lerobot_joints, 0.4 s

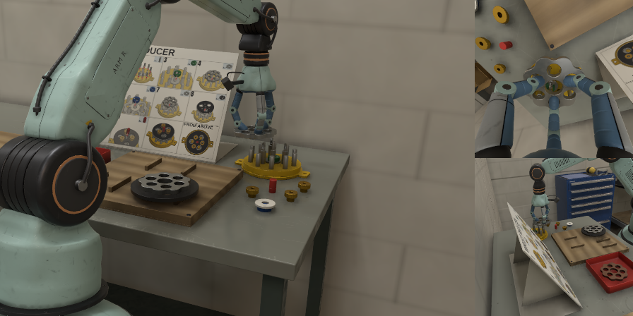R joints 34 24 75 4 71 -47, 454 -313 113, -2 -5 -100, 98 21 -3, 34, tips 0 -25 146, 22 13 146, -21 13 146. Torso joints 154. Base. Camera -703 -244 409, 95 -3 -31, -1 -100 6
{"j1.pos": 34.1, "j2.pos": 24.5, "j3.pos": 74.8, "j4.pos": 3.5, "j5.pos": 70.7, "j6.pos": -46.9, "grip.pos": 24, "thumb_x.pos": 0.0, "thumb_y.pos": -25.3, "thumb_z.pos": 145.8, "index_x.pos": 22.2, "index_y.pos": 13.0, "index_z.pos": 145.7, "middle_x.pos": -21.1, "middle_y.pos": 12.5, "middle_z.pos": 145.7, "t1.pos": 153.6, "forward.pos": 0.0, "left.pos": 0.0, "turn_left.pos": 0.0}

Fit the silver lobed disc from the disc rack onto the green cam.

{"j1.pos": 38.0, "j2.pos": 34.2, "j3.pos": 59.0, "j4.pos": 7.0, "j5.pos": 77.7, "j6.pos": -44.0, "grip.pos": 14, "thumb_x.pos": 0.0, "thumb_y.pos": -3.3, "thumb_z.pos": 135.3, "index_x.pos": -5.1, "index_y.pos": -3.3, "index_z.pos": 130.0, "middle_x.pos": 5.6, "middle_y.pos": -3.0, "middle_z.pos": 129.4, "t1.pos": 153.6, "forward.pos": -0.2, "left.pos": -0.1, "turn_left.pos": 0.0}
